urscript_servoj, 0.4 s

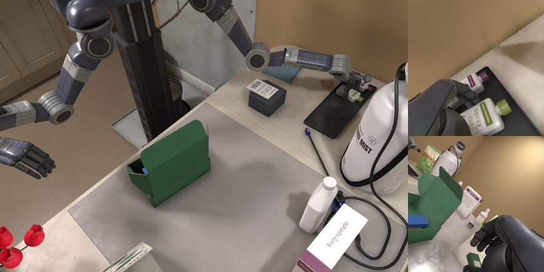R joints 102 47 -31 75 98 -115 -72, 274 -522 1000, 37 29 -88, 70 55 47, 31, tips 15 24 125, 21 70 126, 4 69 125, -13 70 121, -28 72 109. L joints 31 48 18 37 -47 -59 70, 511 641 773, 11 7 -99, 14 -99 -5, 47, tips 15 -15 124, 24 -77 125, 7 -77 125, -10 -41 58, -21 -41 53. Torso joints 579. Base. Camera 981 -417 1719, -55 34 -76, 59 81 -6
servoj([1.7842, 0.8284, -0.5331, 1.3051, 1.7043, -2.0117, -1.2566]) # right
rq_move(174) # right
set_thumb([0.015, 0.024, 0.125]) # right
set_index([0.021, 0.070, 0.126]) # right
set_middle([0.004, 0.069, 0.125]) # right
set_ring([-0.013, 0.070, 0.121]) # right
set_little([-0.028, 0.072, 0.109]) # right
servoj([0.5354, 0.8388, 0.3064, 0.6445, -0.8269, -1.0314, 1.2281]) # left
rq_move(131) # left
set_thumb([0.015, -0.015, 0.124]) # left
set_index([0.024, -0.077, 0.125]) # left
set_middle([0.007, -0.077, 0.125]) # left
set_ring([-0.010, -0.041, 0.058]) # left
set_little([-0.021, -0.041, 0.053]) # left
set_torso([0.579])
set_base([0.000, 0.000, 0.0000])

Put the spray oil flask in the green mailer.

servoj([1.7843, 0.8287, -0.5331, 1.3035, 1.7043, -2.0120, -1.2578]) # right
rq_move(173) # right
servoj([0.5208, 0.8389, 0.3139, 0.7186, -0.8071, -1.0865, 1.1767]) # left
rq_move(169) # left
set_thumb([0.016, -0.037, 0.120]) # left
set_index([0.023, -0.067, 0.124]) # left
set_middle([0.005, -0.066, 0.123]) # left
set_ring([-0.010, -0.043, 0.056]) # left
set_little([-0.021, -0.042, 0.051]) # left
set_base([0.000, 0.000, 0.0001])
